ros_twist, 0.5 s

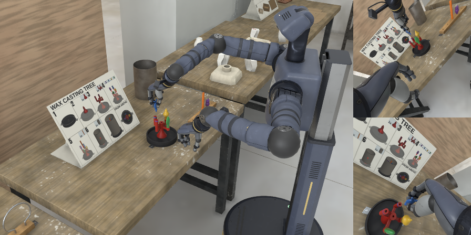R 630 40 970, 1 -1 -100, 91 -42 1, 5, tips 14 35 124, 24 54 126, 6 56 125, -10 43 56, -22 42 51. L 405 302 963, 1 0 -100, -82 57 -1, 30, tips 15 -24 124, 24 -69 126, 6 -70 125, -10 -41 66, -21 -39 60. Base. Camera 160 1525 1887, 20 -82 -54, -97 -24 0

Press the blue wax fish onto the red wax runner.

right_twist: {linear: {x: 0.003, y: 0.013, z: -0.025}, angular: {x: 0.00, y: 0.00, z: -0.01}}
right_gripper: {position: 0.000}
right_thumb: {thumb_x: 0.000, thumb_y: 0.000, thumb_z: 0.000}
right_index: {index_x: 0.000, index_y: 0.000, index_z: 0.000}
right_middle: {middle_x: 0.000, middle_y: 0.000, middle_z: 0.000}
right_ring: {ring_x: 0.000, ring_y: 0.000, ring_z: 0.000}
right_little: {little_x: 0.000, little_y: 0.000, little_z: 0.000}
left_twist: {linear: {x: 0.000, y: 0.000, z: 0.000}, angular: {x: 0.00, y: 0.00, z: 0.00}}
left_gripper: {position: 0.030}
left_thumb: {thumb_x: 0.000, thumb_y: 0.000, thumb_z: 0.000}
left_index: {index_x: 0.000, index_y: 0.000, index_z: 0.000}
left_middle: {middle_x: 0.000, middle_y: 0.000, middle_z: 0.000}
left_ring: {ring_x: 0.000, ring_y: 0.000, ring_z: 0.000}
left_little: {little_x: 0.000, little_y: 0.000, little_z: 0.000}
cmd_vel: {linear: {x: 0.000, y: 0.000}, angular: {z: 0.000}}
